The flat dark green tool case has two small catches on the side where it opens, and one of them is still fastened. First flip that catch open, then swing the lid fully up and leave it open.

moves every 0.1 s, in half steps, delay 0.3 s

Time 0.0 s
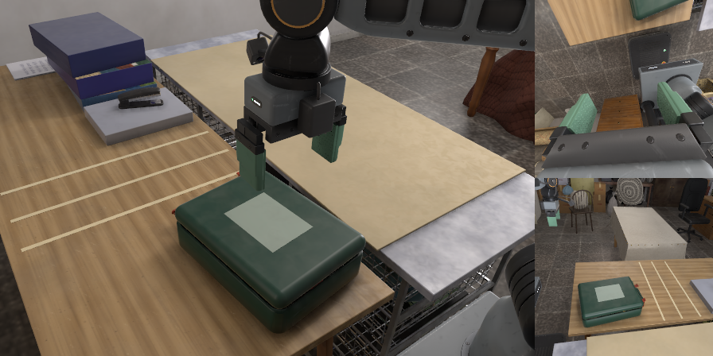C537 R510580363500600500583500556094e593540348

hold
R500506500
R500518500e500518500
R500534500e500536500
R500548500e500546500
R500552500e500544500
R500550500e500542500
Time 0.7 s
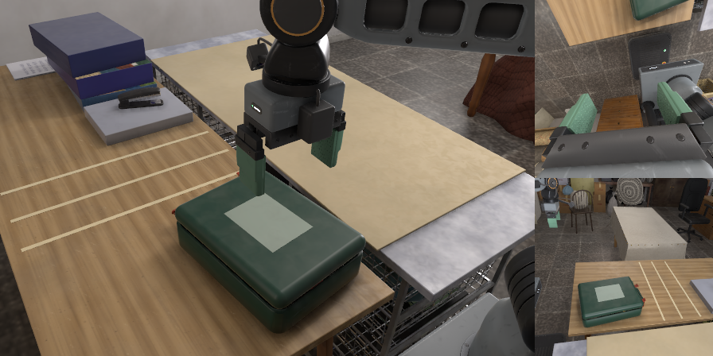C537 R510584362500600500583500556094e593543348

R500542500e500542500
R500538500e500542500
R500530500e500542500
R500518500e500530500
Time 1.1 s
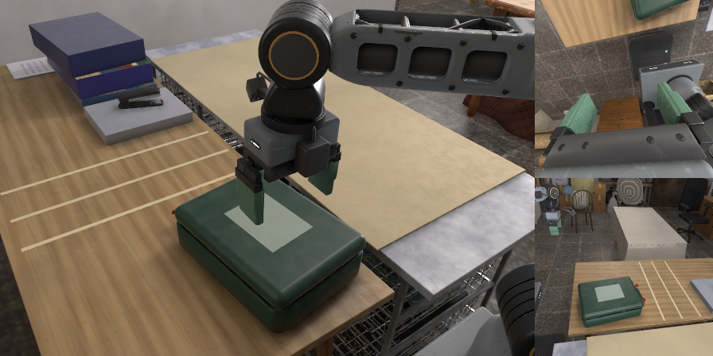C537 R510595362500600500583500556094e593552348

hold
hold
hold
hold
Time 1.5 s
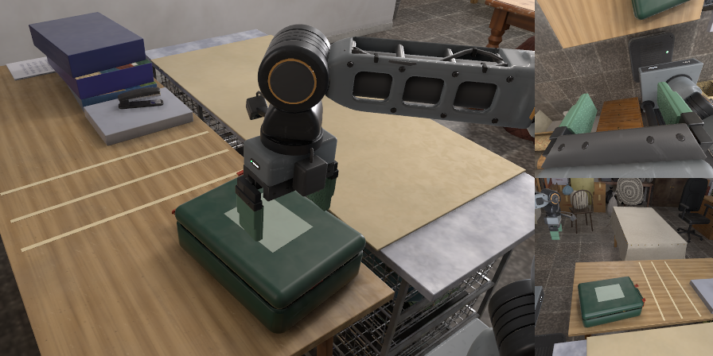C537 R510599362500600500583500556094e592559348

R500508533502496499500
R501516566506490498500
R499522591508484500500
R498524600512480499500
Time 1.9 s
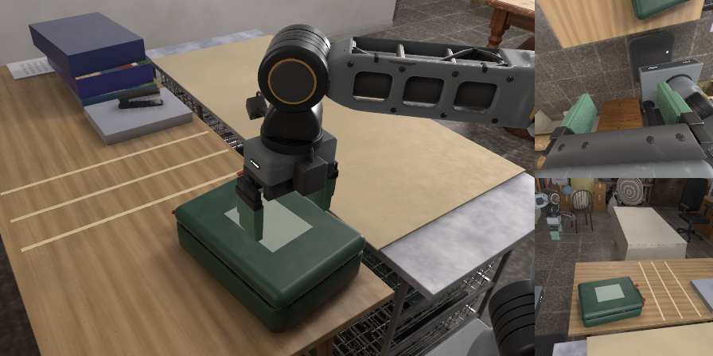C537 R510600365500600501582500557094e592558348

R497526606514476498500
R496528609514474498500
R496530609514474498500
R496530609516474500500
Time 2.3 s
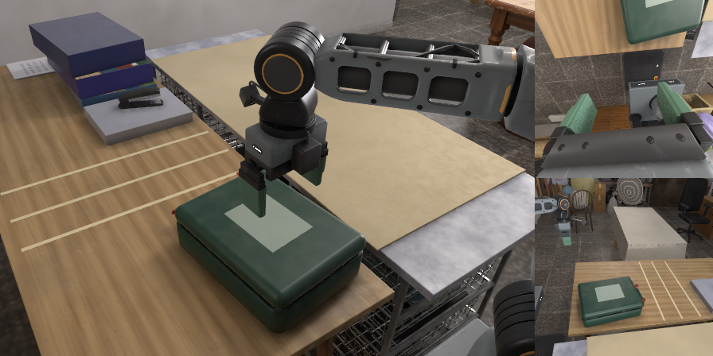C537 R509605385500600508573495568094e588559351

R494530609516474500500
R493530607516474500500
R491532608516472498500
R491532608516470500500
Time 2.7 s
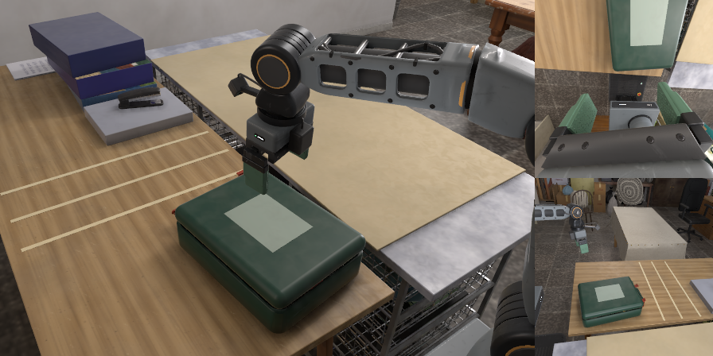C537 R508611408498598518559487579094e581561356

R491534606518470499500
R491534606518470499500
R488536604518468499500
R486538605518468499500
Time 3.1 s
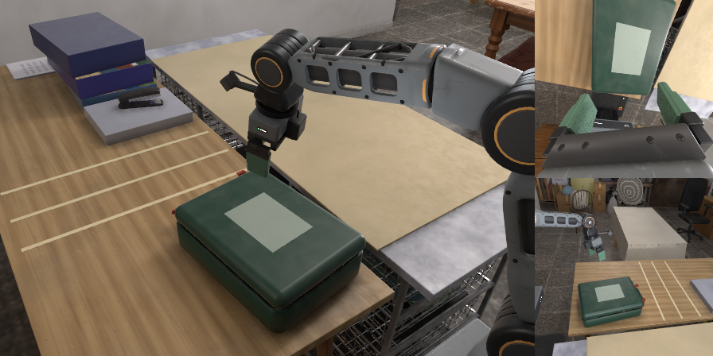C537 R506618431495596528542477588094e575564365

R485538601520468499500
R483538600520466499500
R483538593520466499500
R482540590518466499500
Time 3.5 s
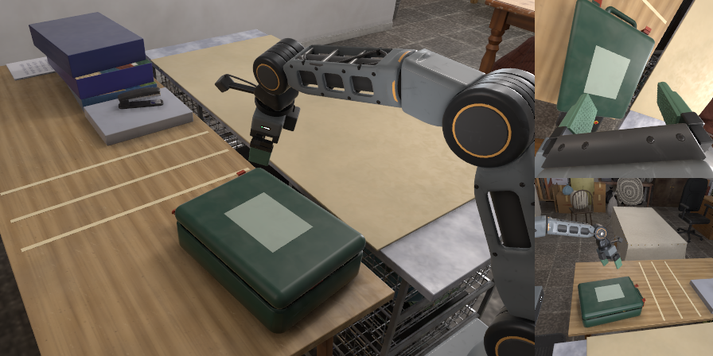C537 R503626453488592538520465591094e569569375

R481540584518466499500
R480540582520466499500
R479540576521468501500
R477538570519468501500
